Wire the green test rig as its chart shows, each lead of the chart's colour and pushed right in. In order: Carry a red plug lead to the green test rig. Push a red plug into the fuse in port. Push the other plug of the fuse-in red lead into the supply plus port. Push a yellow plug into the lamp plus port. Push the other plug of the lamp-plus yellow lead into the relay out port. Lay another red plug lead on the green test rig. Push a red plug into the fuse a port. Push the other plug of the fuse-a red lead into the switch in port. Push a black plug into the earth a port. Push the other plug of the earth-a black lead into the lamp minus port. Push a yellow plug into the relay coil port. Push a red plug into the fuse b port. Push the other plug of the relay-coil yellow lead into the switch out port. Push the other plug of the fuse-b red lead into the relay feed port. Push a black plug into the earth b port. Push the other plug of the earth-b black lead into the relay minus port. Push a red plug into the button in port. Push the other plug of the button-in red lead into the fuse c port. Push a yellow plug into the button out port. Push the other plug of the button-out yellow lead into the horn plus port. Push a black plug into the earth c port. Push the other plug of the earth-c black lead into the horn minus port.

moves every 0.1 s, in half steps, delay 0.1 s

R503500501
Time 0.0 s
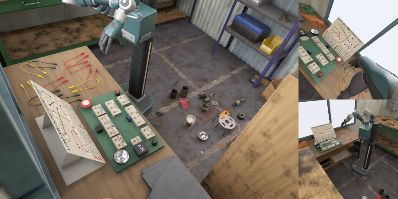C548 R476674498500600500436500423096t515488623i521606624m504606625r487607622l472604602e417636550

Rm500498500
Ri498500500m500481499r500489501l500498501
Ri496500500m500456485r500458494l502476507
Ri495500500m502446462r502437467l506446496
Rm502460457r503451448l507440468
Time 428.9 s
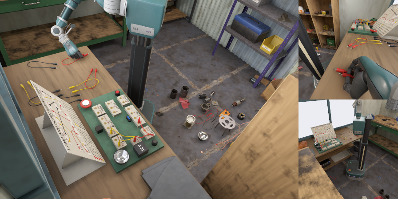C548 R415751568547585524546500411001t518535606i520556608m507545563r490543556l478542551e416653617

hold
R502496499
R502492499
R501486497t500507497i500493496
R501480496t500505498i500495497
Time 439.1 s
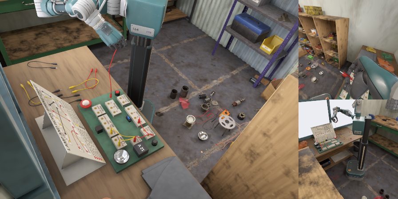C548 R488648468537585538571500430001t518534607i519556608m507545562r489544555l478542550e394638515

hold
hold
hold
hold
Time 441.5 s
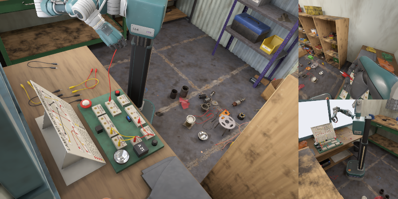C548 R488648468537585538571500430001t518534607i519556608m507545562r489544555l478542550e394638515

hold
Rt501511493
hold
hold
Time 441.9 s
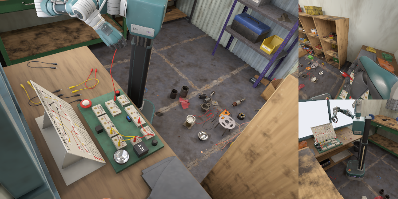C548 R488648468537585538571500430001t518535607i519556608m507545562r489544555l478542550e394638515

hold
hold
hold
hold
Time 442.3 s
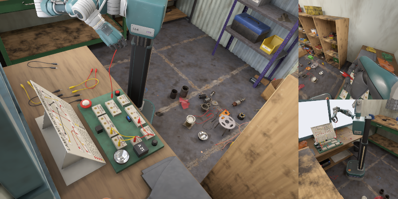C548 R488648468537585538571500430001t517535606i518556609m507545562r489544555l478542550e394638515

hold
hold
hold
hold
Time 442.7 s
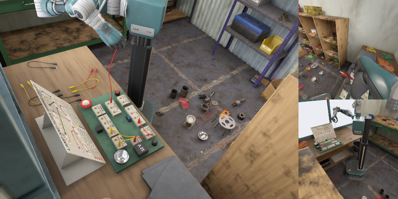C548 R488648468537585538571500430001t517535606i518556609m507545562r489544555l478542550e394638515

hold
hold
hold
hold
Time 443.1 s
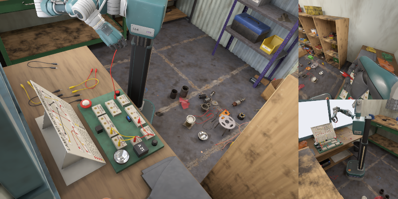C548 R488648468537585538571500430001t517535606i518556609m507545562r489544555l478542550e394638515

hold
hold
hold
hold
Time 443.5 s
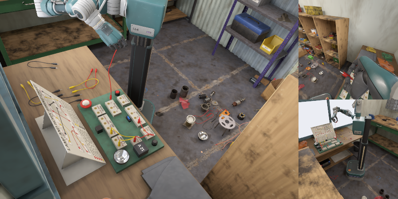C548 R488648468537585538571500430001t517535606i518556609m507545562r489544555l478542550e394638515

hold
Rt502509495
hold
hold
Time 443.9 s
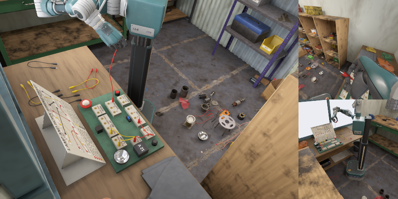C548 R488648468537585538571500430001t517535606i518556609m507545562r489544555l478542550e394638515

hold
hold
hold
hold
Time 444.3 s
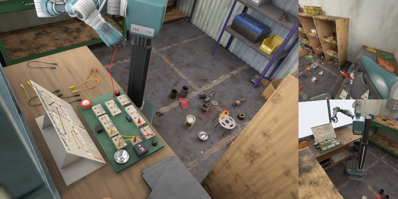C548 R488648468537585538571500430001t518535606i518556609m507545562r489544555l478542550e394638515

hold
hold
hold
hold
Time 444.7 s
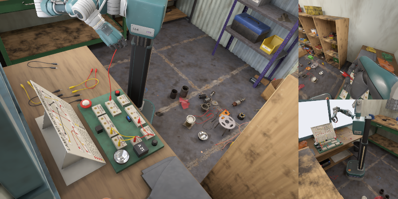C548 R488648468537585538571500430001t518535606i518556609m507545562r489544555l478542550e394638515

hold
hold
hold
hold
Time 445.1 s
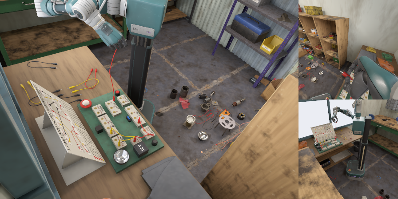C548 R488648468537585538571500430001t518535606i518556609m507545562r489544555l478542550e394638515

hold
hold
hold
hold
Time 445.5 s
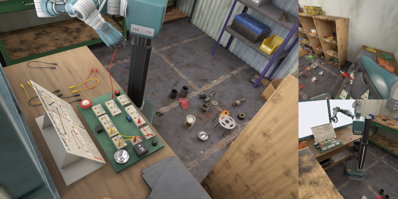C548 R488648468537585538571500430001t518535606i518556609m507545562r489544555l478542550e394638515

hold
hold
hold
hold
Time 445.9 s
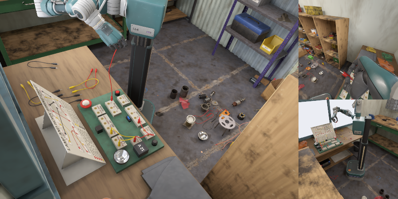C548 R488648468537585538571500430001t518535606i518556609m507545562r489544555l478542550e394638515

hold
hold
hold
hold
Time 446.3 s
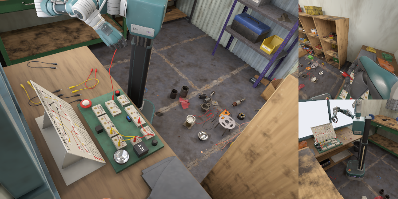C548 R488648468537585538571500430001t518535606i518556609m507545562r489544555l478542550e394638515

hold
hold
hold
Rt500509495i502491495
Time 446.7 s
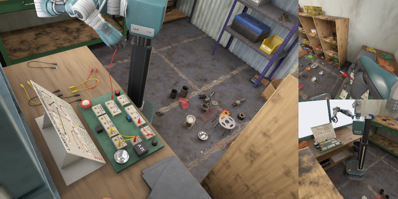C548 R488648468537585538571500430001t518535606i518556609m507545562r489544555l478542550e394638515

hold
R503504501
R503514501
R504528499
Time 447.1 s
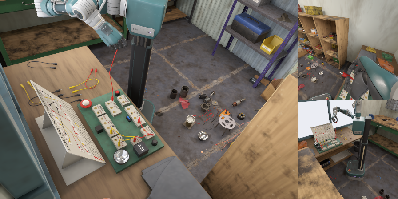C548 R488648468537585538571500430001t517535606i519556609m507545562r489544555l478542550e394638515

R502540495499498503500
R504546488494496506500e499510498
R509548478485494511500
R512548473481494517500t502510495i502490494
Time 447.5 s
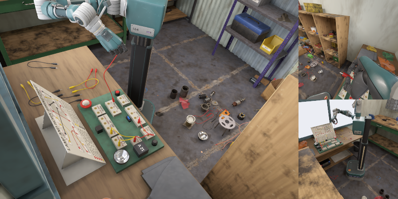C548 R488656466535586537572500431001t517535606i519556609m507545562r489544555l478542550e394640515

R513544470479492518500t502511494i502488493r500500501
R511538471477492518500t502513493i501487492
R507534472473494520500t502512493i501488492
R506530475472494522500t503514492i503487491
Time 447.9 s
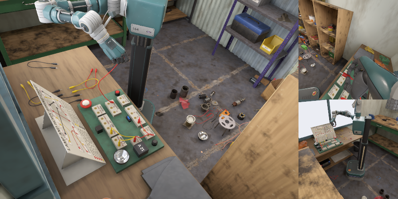C548 R490665459523594526576500435001t516535607i518556609m507545562r490543556l478542550e397641510

R504528475472492522500t502512493i502489492r500500499
R507528477472492522500t502509495i502491494
R507530478471494520500
R508530480471494520500t501506498i498495499e509494489
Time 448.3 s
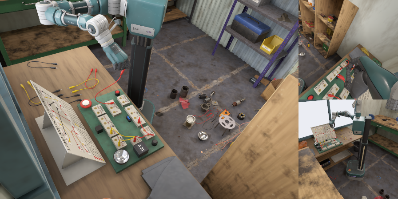C548 R490672453507600507579499439000t518540604i522550605m507545562r490543556l478542550e399641506

R503498503502500499500t500498503i498501503m499498512r500497511l501497509
Rt500502502i499500502
Rt501504501
R503500503500500500500t501502499i501497499m500501503r500500502
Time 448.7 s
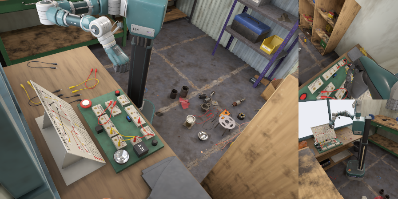C548 R490673452503600503580499440000t517539607i519552608m506543572r490540565l479539558e399640506

Rt501506496i501492496m500501498r500500498l500500499
Rt502510493i503488492m500500497r500500497l500500497
Rt502514491i503487490m500500497r500500497
Rt503515490i503487490m500500497r500500497l501501497
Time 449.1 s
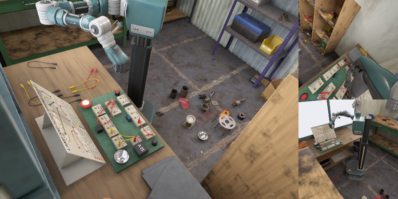C548 R490673452503600503580499440000t517540606i519550607m506544571r490540564l479539558e399640506

Rt503516490m500500497r500500497
R501502502i503486490l500500498
R491518505503500497500t502510493i502492493m500500501r501500500l501500500
R482540508508500493500t501499499i500504498m500499503r500500502l501499502
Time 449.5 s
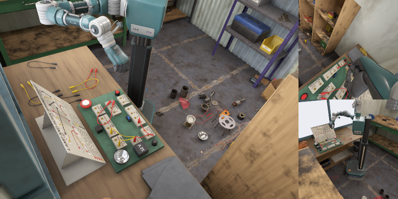C548 R490673452503600503580499440000t517541606i520550607m506543568r490540561l479540555e399640506

R468566511515500489500t500491500i498513500m500500505r500500504l500498503
R461584511522500484500t500489502m500500505r500500504l500499503
R460596512524500483500m500500502r500500502
R465598510524500483500t500497500m500500501r500500502l500500501
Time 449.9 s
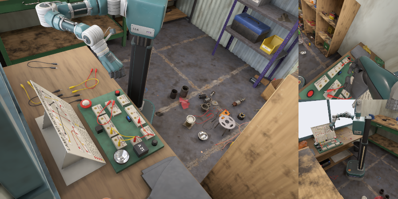C548 R484686454511599513580499440003t517534606i518561607m506543573r490540564l479538557e396647512

R472600505524502483500l500500501
R477604501524502483500i500501500
R481608500524500483500l500501501
R485610499522500484500
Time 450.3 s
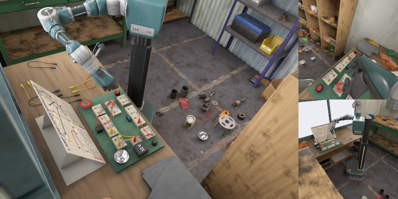C548 R477706455523593529579500439007t517531606i518563607m506543574r490540566l479538559e395658517

R492610501517500488500e520550495
R499604503512500492500
R501582502
R503558501
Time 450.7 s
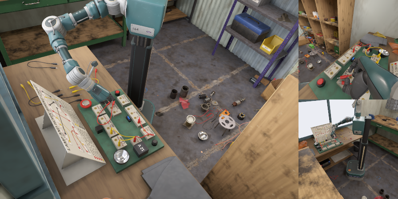C548 R475728456532585541579500439008t517531606i518564607m506543574r490540566l479539559e399669516

R503528501
R501510502500502500500
hold
hold
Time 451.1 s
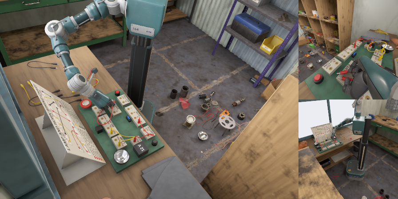C548 R475736456532585542579500439008t517531606i518564607m506543574r490540566l479539559e401673516

hold
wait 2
R503502503
R501506504498502501500
R500510506498504501500
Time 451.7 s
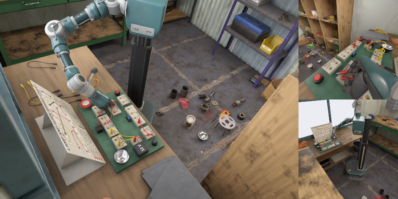C548 R475737456533585541579500438008t517531606i518564607m506543574r490540566l479539559e401673517

R498510507500504500500
R500512506500504500500
R501512504
R503510503
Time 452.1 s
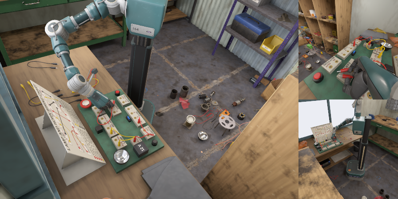C548 R475739457534585540577500436008t517531606i518564607m506543574r490540566l479539559e400674518

R503508501
R503508501
R501508502
R501506502
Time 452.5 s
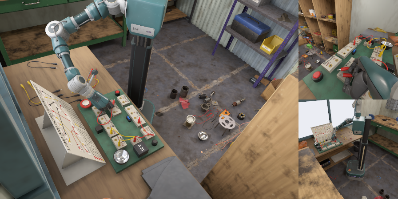C548 R475741457534585540577500436008t517531606i518564607m506543574r490540566l479539559e401675518

R501506502
hold
R503498501
Ri500500501
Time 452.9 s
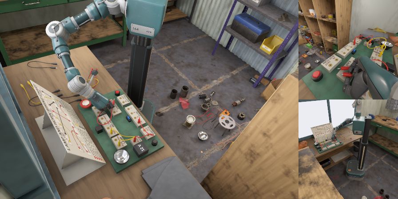C548 R475742457534585540577499436008t517531606i518564607m506543574r490540566l479539559e401675518

hold
Rl499499501
R501500502
hold
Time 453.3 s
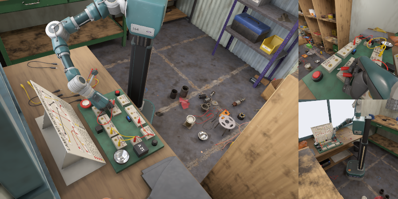C548 R475741457534585540577500436008t517531606i518564608m506543574r490540566l479539560e401675518

hold
Rt500502500i500497499
Rt500505500i500494499l501501500
hold
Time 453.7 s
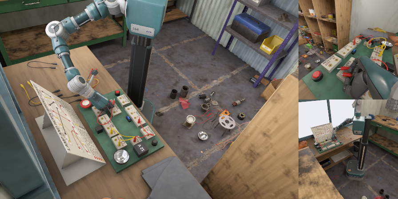C548 R475741457534585540577500436004t517533606i518562608m506543574r490540566l479538560e401675518

Ri501495500
Rt500497500i500499500
Rt501501498i501496498m500501499r500500499l500500499
R503502501t501505497i501493497m500500497r500500497l500500497
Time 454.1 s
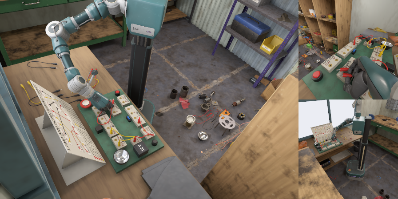C548 R475741457534585540577500436003t517533606i518559608m506543574r490540566l479539560e401675518

Rt501507497i501493497m500500497
Rt500507497i501493497m500500497r500500497l500500497
Rt500507497m500500497r500500497l501500497
R501502504m500500497r500500497
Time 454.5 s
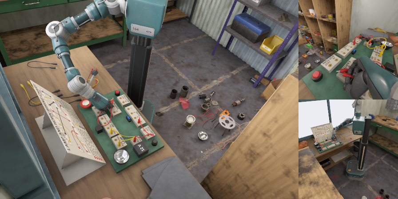C548 R475741457534585540577500436000t518535606i519557607m506543570r490540563l479539556e401675518

Rt500507497i501493497m500500497r500500497l500501498
Rm500500497r500500497l500500498
hold
Rt500508497m500500497r500501498l500501498
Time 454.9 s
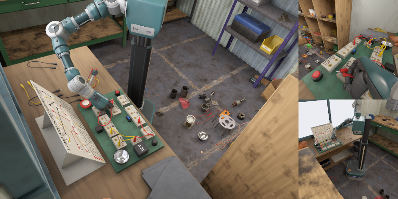C548 R475741457534585540577499436000t518535606i519557607m506543566r490540559l479540554e401675518

hold
hold
Rm500501499r499501499l500501499
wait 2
R503496503r500501499
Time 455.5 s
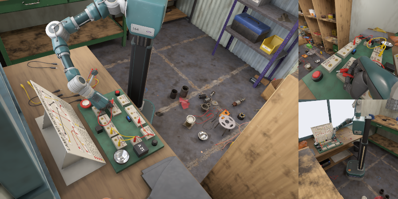C548 R475741457534585540577499436000t518535606i519557607m506544563r490541557l478542551e401675518

R503492503
R503486503
R503482501
R502476499
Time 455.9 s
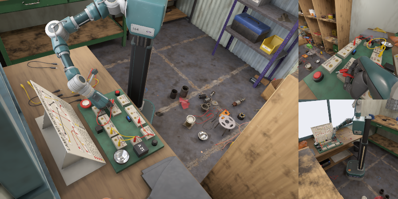C548 R475740457534585540577500436000t518536606i518557608m506544563r490542556l478542551e400674518

R502474499
R503480501
hold
Rt500506497r500501499
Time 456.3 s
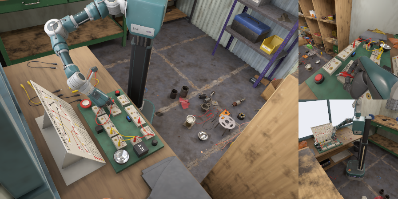C548 R475736457534585540577500436000t518536606i518557608m506544563r490542556l478542551e399673519

R503500501t500504498i501495498
Rt501503498i501496498r500501500
Rm500500501r500500501l500500501
Rt500503498
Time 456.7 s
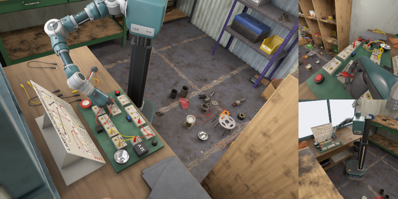C548 R475736457534585540577500436000t518535606i519557608m506544563r490543556l478542551e399673519

R503498501t500504498
R502488499497500503500t500505498
R501472497494498506500
R502454495487496511500m500500499l500500499
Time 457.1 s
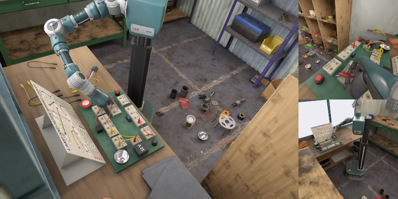C548 R475734456533586539577500436000t518535606i519557608m506544564r490543557l478542552e399672519

R504444492482494515500r500500499
R508446491476494517500i500495498
R509452490473494520500
R513460489471494520500e493468492
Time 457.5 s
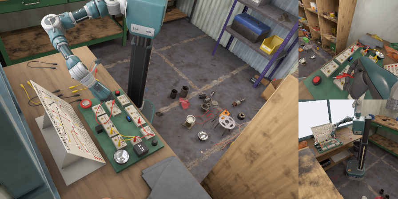C548 R475724454522593528579499439000t518535606i518557608m506544563r490543556l478542551e397666518

R518464485469492519500
R521468482469492519500
R523470482469492519500
R525474481469492521500
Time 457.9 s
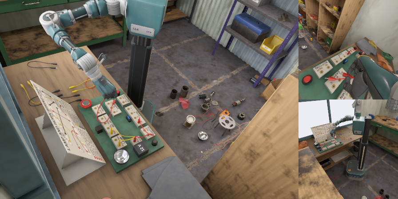C548 R477717450507599507583498444000t518535606i518556608m506544563r490543556l478542551e396661516

R525480481469492521500
R527484480469492521500
R530486481469492519500
R529488480467492520500
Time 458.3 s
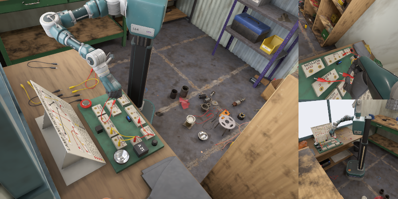C548 R482714445493599486586499449000t518535606i518556608m506544563r490543556l478542551e398660512

R529490480467494520500
R531494481467494520500
R537498483466494518500
R544504487465496514500
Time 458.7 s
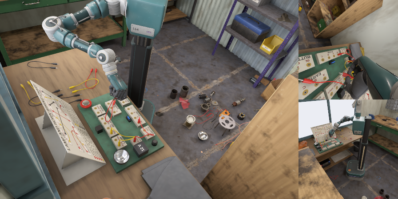C548 R487712439481591463588499453000t518535606i518556608m506544563r490543556l478542551e402662507

R549508490464496512500e531540479
R556510491464496512500i501495497m500501500
R559512493464496512500i501494497
R563518493463498510500t500506497i501494496
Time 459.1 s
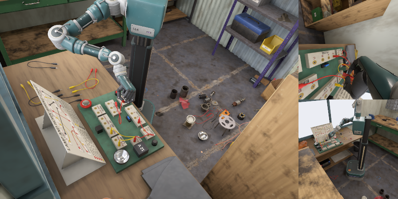C548 R497713436475577441590496456000t518535606i518556608m506545563r490543556l478542551e409671502

R561524494461498511500i502493496
R556526496461498511500t501507496i502492495
R548528498462496513500t501508496
R536530500462496513500t501509496i501491494e535546511
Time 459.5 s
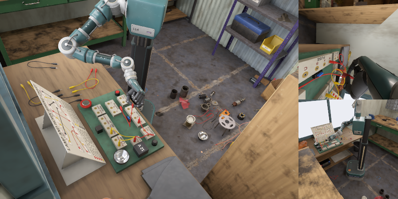C548 R508717434471557423591492459000t518536606i520556608m506545563r490543556l478542551e420684500

R526534502464496512500t501510496i501490494
R514542504475498506500t501510495
R507548502489498504500
R504542501
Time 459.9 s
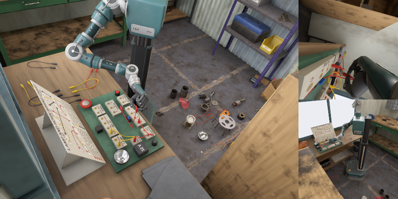C548 R513724434469538413592490463000t518536606i519556608m506545563r490543556l478542551e426693503

R504530499498500501500
R504516501
R503506501
hold
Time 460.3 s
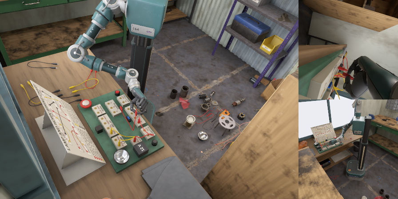C548 R513730433469537413592490463000t518536606i519556608m506545563r490543556l478542551e428696505

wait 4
R501502502503498503500
R499506503504496505500i502490493
R499508503504496507500
R501508502506496506500
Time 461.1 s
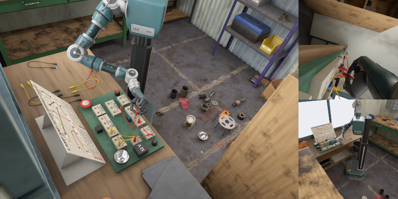C548 R513730433469538413593492464000t518536606i519556608m506545563r490543556l478542551e427696505

R503508501
R503510503
R501508504
R501504502
